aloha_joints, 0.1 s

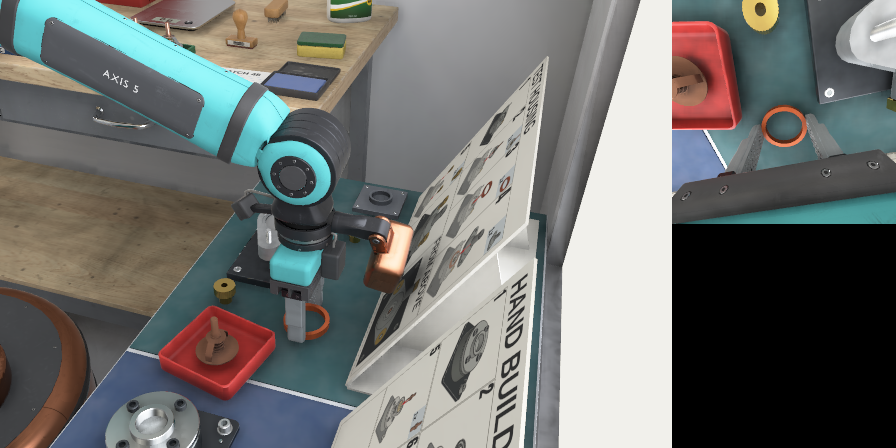R joints -15 12 101 0 67 3, 731 183 17, 0 0 -100, -21 98 0, 57. Camera 1038 -321 569, -39 72 -57, 87 49 3
[-0.267, 0.208, 1.757, -0.004, 1.172, 0.056, 0.52]

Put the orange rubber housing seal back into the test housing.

[-0.270, 0.201, 1.737, -0.005, 1.199, 0.059, 0.43]
